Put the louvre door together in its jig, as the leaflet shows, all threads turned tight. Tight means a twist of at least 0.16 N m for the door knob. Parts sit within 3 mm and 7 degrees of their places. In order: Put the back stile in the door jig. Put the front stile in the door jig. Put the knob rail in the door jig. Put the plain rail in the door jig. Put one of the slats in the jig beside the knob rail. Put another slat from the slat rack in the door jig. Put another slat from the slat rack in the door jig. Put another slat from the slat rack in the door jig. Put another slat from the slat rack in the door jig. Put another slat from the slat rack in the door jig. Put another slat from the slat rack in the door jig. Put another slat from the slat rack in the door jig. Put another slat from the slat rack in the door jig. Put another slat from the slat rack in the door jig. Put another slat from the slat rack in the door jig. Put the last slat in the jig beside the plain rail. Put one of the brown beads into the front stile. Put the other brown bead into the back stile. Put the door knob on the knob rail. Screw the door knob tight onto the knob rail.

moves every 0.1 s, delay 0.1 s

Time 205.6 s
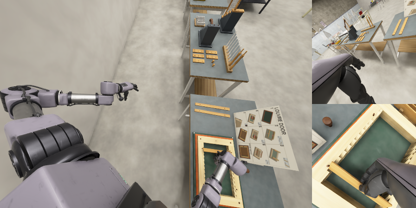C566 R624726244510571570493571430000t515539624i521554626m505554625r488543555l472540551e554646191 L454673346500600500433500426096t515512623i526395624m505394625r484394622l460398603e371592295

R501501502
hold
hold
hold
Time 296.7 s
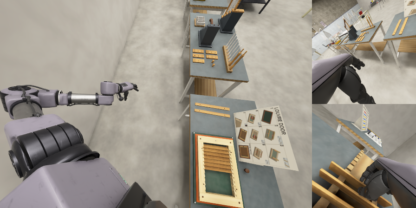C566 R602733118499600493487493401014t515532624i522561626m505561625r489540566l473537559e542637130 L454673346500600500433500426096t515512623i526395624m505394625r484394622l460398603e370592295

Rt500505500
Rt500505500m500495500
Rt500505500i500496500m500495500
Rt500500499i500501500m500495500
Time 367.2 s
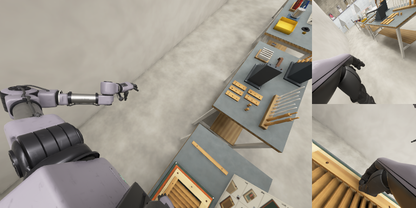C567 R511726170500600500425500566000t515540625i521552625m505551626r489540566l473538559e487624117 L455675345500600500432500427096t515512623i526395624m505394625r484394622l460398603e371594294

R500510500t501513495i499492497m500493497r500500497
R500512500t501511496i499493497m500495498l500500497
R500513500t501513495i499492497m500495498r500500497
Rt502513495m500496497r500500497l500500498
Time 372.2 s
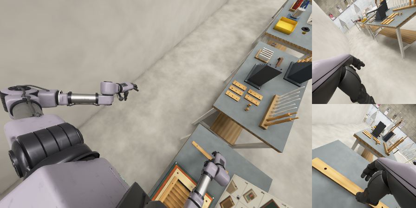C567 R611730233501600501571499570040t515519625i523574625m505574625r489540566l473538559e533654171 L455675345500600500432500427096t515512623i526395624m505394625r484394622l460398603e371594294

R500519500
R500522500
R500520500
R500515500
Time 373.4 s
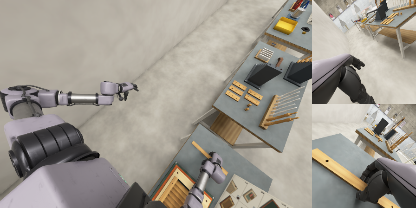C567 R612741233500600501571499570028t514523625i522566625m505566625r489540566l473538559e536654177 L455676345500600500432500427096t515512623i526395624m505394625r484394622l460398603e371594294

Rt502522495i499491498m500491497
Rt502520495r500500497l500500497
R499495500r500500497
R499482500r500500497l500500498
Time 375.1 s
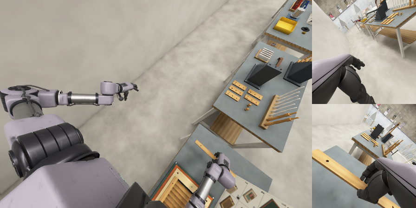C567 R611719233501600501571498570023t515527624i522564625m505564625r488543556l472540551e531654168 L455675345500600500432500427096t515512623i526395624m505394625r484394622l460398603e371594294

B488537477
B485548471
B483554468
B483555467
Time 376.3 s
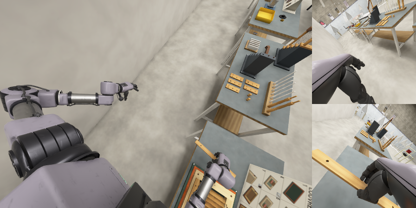C566 R608718236501600501570498571023t515527624i522564625m505564625r488543556l472540551e528653170 L450674346500600500433500426096t515512623i526395624m505394625r484394622l460398603e366592294

hold
hold
R500500489500504500500
R499500476500509500500t501517496i499491497l500501500
R498500464500513500500
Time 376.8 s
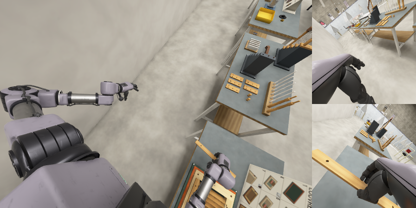C567 R608718234501600501572498569023t515527624i522565625m505564625r488543556l472540551e528653168 L452674346500600500433500426096t515512623i526395624m505394625r484394622l460398603e368592294

R498500457500516500500
R497500452500518500500
R498500452500518500500
R498500452500519500500
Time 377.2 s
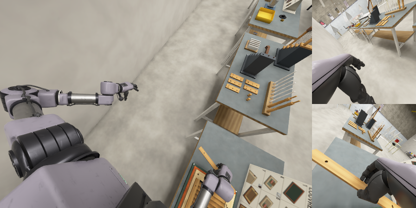C566 R606718217501600501586499552023t514526625i522564625m505564625r488543556l472540551e524651155 L450674346500600500433500426096t515512623i526395624m505394625r484394622l460398603e366592294

R498500453499518500500
R497501453499518500500
R498501453500518500500
R498500453500518500500
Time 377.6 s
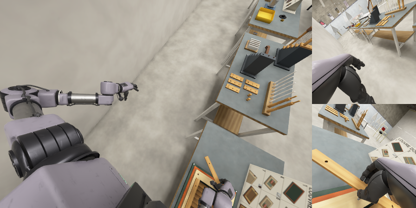C566 R606718196501600500597499526023t514526625i522564625m505564625r488543556l472540551e521646139 L450674346500600500433500426096t515512623i526395624m505394625r484394622l460398603e366592294

R498500452500518500500
R498500452500518500500
R498500452499519500500
R498500453499519500500t503518495
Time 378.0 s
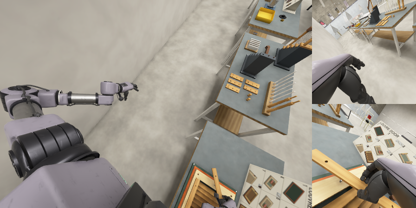C566 R605718175501600501600499499023t514526625i522564625m505564625r488543556l472540551e522638126 L450674346500600500433500426096t515512623i526395624m505394625r484394622l460398603e366592294

R498500452500518500500
R498500452500518500500
R498500452499519500500
R498503453499518500500
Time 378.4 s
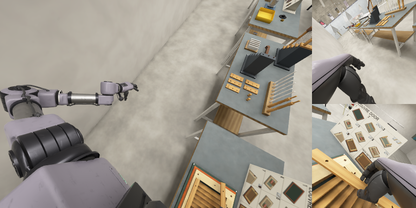C566 R604718154501600500596499472023t514526625i522564625m505564625r488543556l472540551e525629116 L450674346500600500433500426096t515512623i526395624m505394625r484394622l460398603e366592294

R498506457500516500500
R498512469500512500500
R499517483499507500500
R499512496
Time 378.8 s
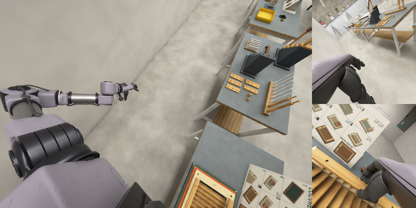C566 R603721136501600500586499450023t514526625i522564625m505564625r488543556l472540551e527624111 L450674345500600500433500426096t515512623i526395624m505394625r484394622l460398603e366592294

hold
R500500499
hold
hold
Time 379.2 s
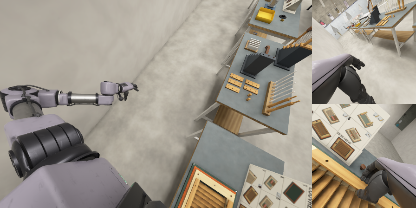C566 R603724135501600499585499448023t514526625i522564625m505564625r488543556l472540551e527626113 L450674346500600500433500426096t515512623i526395624m505394625r484394622l460398603e366593294

R502503499501500501500
R503506498503500502500
R502505499
R500503500
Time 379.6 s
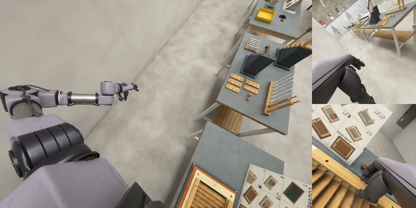C566 R604725134499600501585501448023t514526625i522564625m505564625r488543556l472540551e527626113 L450674346500600500433500426096t515512623i526395624m505394625r484394622l460398603e366593294

R499502501
R498501501
R497501502
R497501502
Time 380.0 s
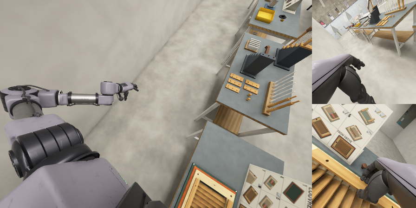C566 R603726135499600502585501448023t515526624i522564625m505564625r488543556l472540551e527627114 L450674346500600500433500426096t515512623i526395624m505394625r484394622l460398603e366593294

R499500502
hold
R501501501
R502501500
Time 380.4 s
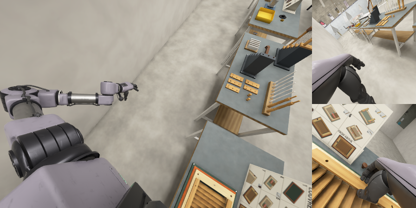C566 R603726135499600501585501448023t514527624i522564625m505565625r488543556l472540551e527627114 L450674346500600500433500426096t515512623i526395624m505394625r484394622l460398603e366593294

R503501499
R503500499
R502500499
R501501500
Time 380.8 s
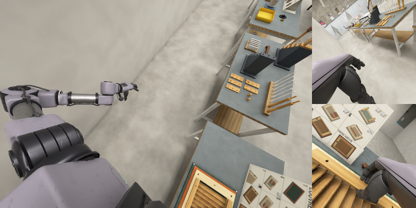C566 R603727135499600502585502448023t514526624i522564625m505564625r488543556l472540551e527627114 L450674346500600500433500426096t515512623i526395624m505394625r484394622l460398603e366593294

R499501501
R499501501
R499502500
R500503500
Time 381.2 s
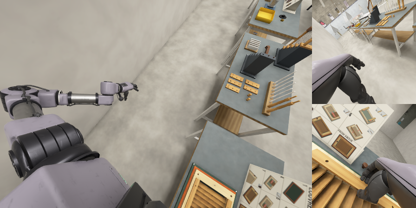C566 R603727135499600502585501448023t514526624i522564625m505564625r488543556l472540551e527628115 L450674346500600500433500426096t515512623i526395624m505394625r484394622l460398603e366593294

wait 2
Rt502513497i500494498m500494498
Rt501504499i500498499m500498499
Rt500499500i500501500m500501500
hold
Ri500501500m500501500
Rt500499500i500501500m500501500
Rt500497500i500503500m500503500
Rt500494500i501506500m500507500r500499503l500499502
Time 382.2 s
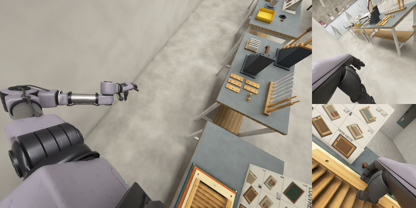C566 R603728135499600502585501448027t514524625i522566625m505566625r488543556l472540551e527628115 L450674346500600500433500426096t515512623i526395624m505394625r484394622l460398603e366593294

Rt501496500m500506500r500499505l501498505
Rt501499499i500504500r500499505l501498506
R500499500t500501500r500499506l500498505
R499493501499500500500t500501500r500499505l500499504
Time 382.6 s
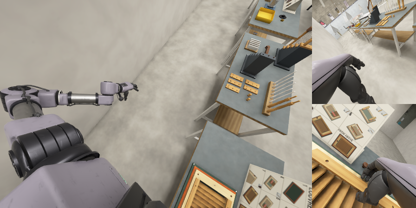C566 R603728135499600502585501448038t515520624i523572625m505572625r488542560l473538555e527628115 L450674346500600500433500426096t515512623i526395624m505394625r484394622l460398603e366593294

R499489501498500499500r500499504
R499491500
Rr500500501
R500500500r500500501
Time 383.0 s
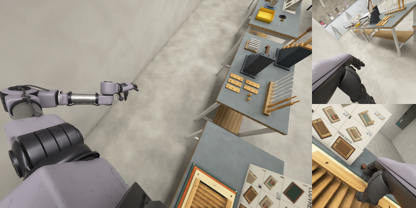C566 R603724135500600500585500448037t515521624i523572625m505573625r489540565l473537559e527626113 L450674346500600500433500426096t515512623i526395624m505394625r484394622l460398603e366593294

Rt500502500m500499500
Rt500505500i500496500m500496500
Rt500505500
Rt500505500m500496500
Rt500504500i500496500m500496500
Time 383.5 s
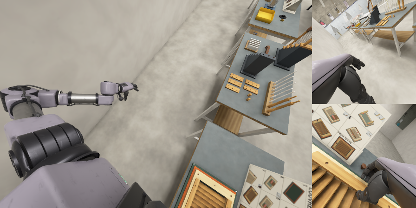C566 R603724135500600500585500448030t515524624i523570625m505570625r489540566l473537559e527626113 L450674346500600500433500426096t515512623i526395624m505394625r484394622l460398603e366593294

Rt500504500m500496500
Rt500504500i500496500m500496500
Rt500504500i500496500m500496500
Rt500504500i500496500m500496500
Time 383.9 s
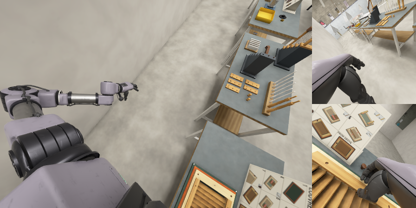C566 R603724135500600500585500448021t515529624i522566625m505565625r489540566l473537559e527626113 L450674346500600500433500426096t515512623i526395624m505394625r484394622l460398603e366593294

Rt500504500i500496500m500496500
Rt500504500i500496500m500496500
Rt500504500i500496500m500496500
Rt500504500i500496500m500495500
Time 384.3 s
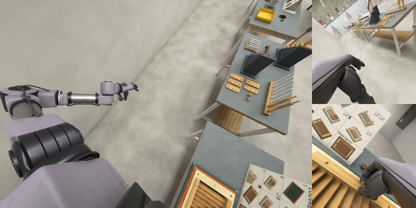C566 R603724135500600500585500448011t515534624i522561625m505560625r489540566l473537559e527626113 L450674346500600500433500426096t515512623i526395624m505394625r484394622l460398603e366593294

Rt500505500i500496500m500495500
Rt500505500i500496500m500495500
Rt500505500i500496500m500495500
R500501500t500504500i500496500
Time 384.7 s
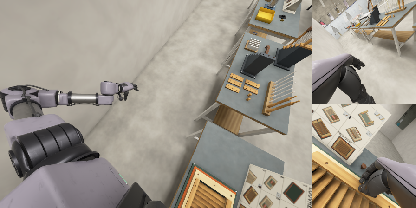C566 R603724135500600500585500448001t515539625i521556625m505554625r489540566l473537559e527626113 L450674346500600500433500426096t515512623i526395624m505394625r484394622l460398603e366593294

R500505500t500502500i500499500m500499500
R500509500t500506498i500497499m500498499r500500499l500500499
R500510500t501512496i500495498m500495498r500500497l500500498
R499513500t502516494i499493497m500493496l500500497
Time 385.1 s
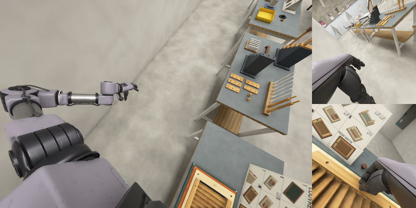C566 R603725135500600500586500448000t514541625i521553625m505551625r489540566l473537559e526627114 L450674346500600500433500426096t515512623i526395624m505394625r484394622l460398603e366593294

R499512499500500500500t503516494m500494497r500500497
R498511498r500500497l500500498
R498505498l500500498
R499499498r500500497l500500498
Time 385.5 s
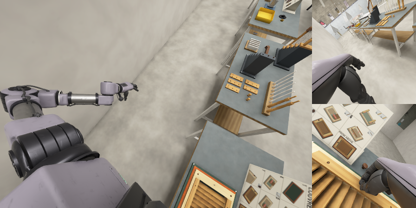C566 R603726136500600501586501449000t513543624i521551624m505550625r489540562l473538556e526627114 L450674346500600500433500426096t515512623i526395624m505394625r484394622l460398603e366593294

R500498499t503514494m500495497r500501497l500500498
Rt502509496i500497499m500497498l500501498
R500499500t502502499i500500501m500500499r500501497l500501498
Rm500499500r500501499
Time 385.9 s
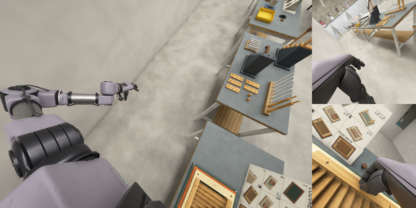C566 R603725135500600500586500448000t514544624i521552625m505550625r488541558l473538554e526627114 L450674346500600500433500426096t515512623i526395624m505394625r484394622l460398603e366592294

Rm500499500r500500501l500501500
Rt501503499i500499499m500499500r500500502l500501501
R501500500r500500502l500500502
Rr500500502
hold
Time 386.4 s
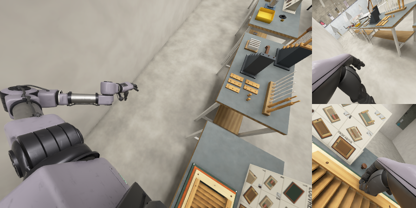C566 R603725135500600500586500448000t515542624i521553625m505551625r488542559l473539554e527627114 L450674346500600500433500426096t515512623i526395624m505394625r484394622l460398603e366592294

hold
R503488498t501504499m500498499
R508477496t501503499
R520475489t501497500i500504500m500505500r500499501l500500501
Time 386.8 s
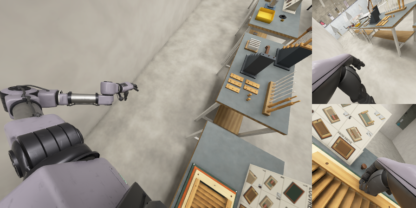C566 R603723135500600500586500448000t515543624i521553625m505551625r488542560l473539554e528625112 L450674346500600500433500426096t515512623i526395624m505394625r484394622l460398603e366593294

R533480483t500484501i501514501m500516501r500499504l500499503
R542488478t500477501i502519501m500522501r500499505l500499504
R544499476t500480500i502518500m500519500l500499504
R538513479r500500502
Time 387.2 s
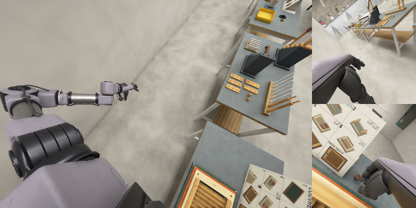C566 R616715128500600500586500448020t515530625i522565626m505565626r489540564l473538557e540615107 L450674346500600500433500426096t515512623i526395624m505394625r484394622l460398603e366592294

R530523484
R516528491t500498500i500501500
R505524498
R499515500
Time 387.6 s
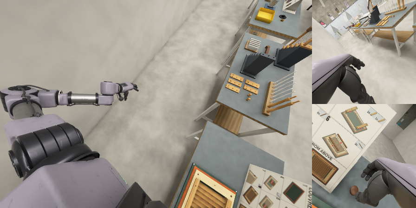C566 R630723121500600501586501448042t515519624i523576625m505575625r489540566l473537559e545625117 L450674346500600500433500426096t515512623i526395624m505394625r484394622l460398603e366593294

hold
R500501500
hold
R500502500
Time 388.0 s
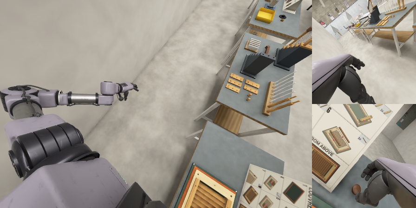C566 R630727121500600500586500448042t515518624i523575625m505575625r489540566l473537559e545628120 L450674346500600500433500426096t515512623i526395624m505394625r484394622l460398603e366593294

R500511499
R500520499
R499522501
R500518500
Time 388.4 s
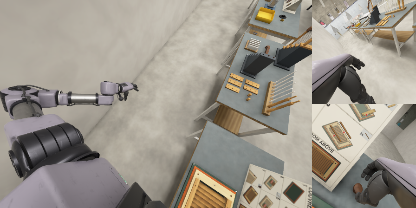C566 R630731121500600500586500448042t515518624i523575625m505575625r489540566l473537560e545632125 L450674346500600500433500426096t515512623i526395624m505394625r484394622l460398603e366593294

R500511500
hold
hold
Rt500502500i500498500m500499500
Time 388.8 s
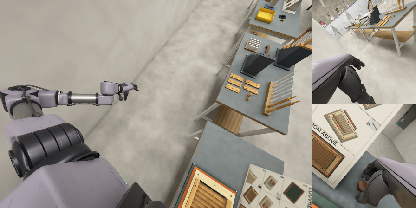C566 R629736121500600500586500448042t515518624i523575625m505575625r489540566l473537559e546636130 L450674346500600500433500426096t515512623i526395624m505394625r484394622l460398603e366593294

Rt500506500i499495500m500495500
Rt500509500i499492500m500492500
Rt500511500i499490500m500489500
Rt500504500i499495500m500495500
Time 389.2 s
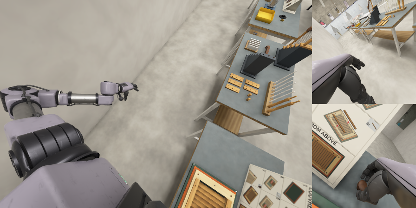C566 R629736121500600500586500448030t515525624i522569625m505569625r489540566l473537560e545636130 L450674346500600500433500426096t515512623i526395624m505394625r484394622l460398603e366593294

Rt500499500i500497500m500499500
Rt501507498i500497499m500498499r500500499l500500499
Rt501516496i500494498m500494498r500500497l500500497
R500498499t502521493i499492497m500491496
